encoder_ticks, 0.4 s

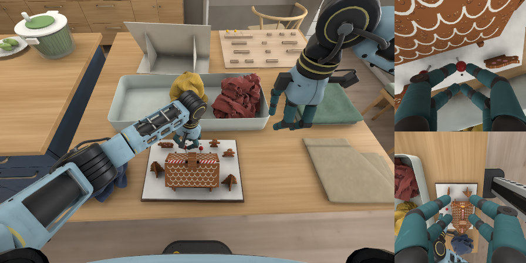R joints 89 58 -73 120 -82 104 63, 399 -203 351, 0 1 -100, -100 0 0, 28, tips 19 -22 131, 19 22 131, -19 22 131, -19 -22 131. L joints 48 6 -62 67 38 -94 -55, 502 40 72, 3 11 -99, 27 96 12, 12, tips 18 15 131, 19 -13 130, -19 -8 128, -19 7 128. Torso joints 838. Base. Head 0 55. Camera 126 -2 687, 57 0 -82, 0 -100 0
3061,2703,1223,3415,1119,3234,2769,28,19,-22,131,19,22,131,-19,22,131,-19,-22,131,2594,2112,1339,2809,2478,980,1418,12,18,15,131,19,-13,130,-19,-8,128,-19,7,128,838,0,0,2048,2049,2675

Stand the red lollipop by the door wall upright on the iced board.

3061,2703,1223,3415,1119,3234,2769,28,19,-23,131,19,23,131,-19,21,130,-19,-22,131,2594,2108,1338,2800,2477,986,1417,0,18,10,129,19,-5,127,-19,-6,128,-19,6,128,838,0,0,2048,2048,2675
